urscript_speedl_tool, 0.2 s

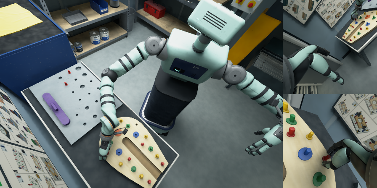R -83 746 99, 4 100 -6, -32 -4 -95, 28, tips 12 19 104, 18 60 105, 3 59 105. L 512 471 113, 0 100 0, 71 0 70, 81, tips 13 10 103, 18 -89 104, 3 -90 105. Base. Camera 794, 11 84 54, 99 -13 0

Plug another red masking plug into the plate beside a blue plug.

speedl(in_tool([0.000, 0.000, -0.008, 0.00, 0.00, 0.00]), a=5) # right
rq_move(165) # right
set_thumb([0.000, 0.000, 0.000]) # right
set_index([0.000, 0.000, 0.000]) # right
set_middle([0.000, 0.000, 0.000]) # right
speedl(in_tool([0.000, 0.000, 0.000, 0.00, 0.00, 0.00]), a=5) # left
rq_move(0) # left
set_thumb([0.000, 0.000, 0.000]) # left
set_index([0.000, 0.000, 0.000]) # left
set_middle([0.000, 0.000, 0.000]) # left
set_base([0.000, 0.000, 0.00])
